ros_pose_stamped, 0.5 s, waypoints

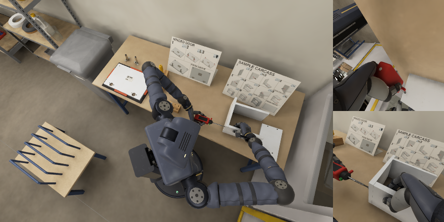R 488 26 112, -26 31 -91, 64 76 8, 9, tips 14 32 124, 20 56 125, 3 55 124, -13 54 121, -28 53 109. L 330 173 108, 75 -65 -13, 56 51 65, 26, tips 40 -28 121, 18 -74 125, 3 -65 123, -12 -65 121, -28 -67 109. Base. Camera 39 -175 1282, 5 41 -91, 92 -37 -11
right_pose: {position: {x: 0.4881, y: 0.0262, z: 0.1121}, orientation: {x: -0.329, y: -0.921, z: -0.106, w: 0.181}}
right_gripper: {position: 0.0090}
right_thumb: {thumb_x: 0.0142, thumb_y: 0.0318, thumb_z: 0.1236}
right_index: {index_x: 0.0201, index_y: 0.0564, index_z: 0.1249}
right_middle: {middle_x: 0.0032, middle_y: 0.0553, middle_z: 0.1244}
right_ring: {ring_x: -0.0129, ring_y: 0.0539, ring_z: 0.1212}
right_little: {little_x: -0.0276, little_y: 0.0526, little_z: 0.1091}
left_pose: {position: {x: 0.3305, y: 0.1726, z: 0.1082}, orientation: {x: 0.494, y: 0.568, z: -0.003, w: 0.658}}
left_gripper: {position: 0.0262}
left_thumb: {thumb_x: 0.0400, thumb_y: -0.0283, thumb_z: 0.1206}
left_index: {index_x: 0.0176, index_y: -0.0740, index_z: 0.1255}
left_middle: {middle_x: 0.0031, middle_y: -0.0649, middle_z: 0.1230}
left_ring: {ring_x: -0.0122, ring_y: -0.0654, ring_z: 0.1215}
left_little: {little_x: -0.0277, little_y: -0.0667, little_z: 0.1093}
base: {forward: 0.0000, left: 0.0000, turn_left: 0.000}

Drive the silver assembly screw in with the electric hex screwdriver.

right_pose: {position: {x: 0.4781, y: 0.0306, z: 0.0989}, orientation: {x: -0.327, y: -0.921, z: -0.100, w: 0.189}}
right_gripper: {position: 0.0000}
right_thumb: {thumb_x: 0.0220, thumb_y: 0.0791, thumb_z: 0.0956}
right_index: {index_x: 0.0197, index_y: 0.0300, index_z: 0.1113}
right_middle: {middle_x: 0.0047, middle_y: 0.0421, middle_z: 0.1179}
right_ring: {ring_x: -0.0118, ring_y: 0.0475, ring_z: 0.1185}
right_little: {little_x: -0.0268, little_y: 0.0506, little_z: 0.1084}
left_pose: {position: {x: 0.3325, y: 0.1679, z: 0.1133}, orientation: {x: 0.496, y: 0.580, z: 0.006, w: 0.646}}
left_gripper: {position: 0.0087}
left_thumb: {thumb_x: 0.0240, thumb_y: -0.0683, thumb_z: 0.1017}
left_index: {index_x: 0.0200, index_y: -0.0427, index_z: 0.1155}
left_middle: {middle_x: 0.0040, middle_y: -0.0562, middle_z: 0.1208}
left_little: {little_x: -0.0276, little_y: -0.0666, little_z: 0.1093}
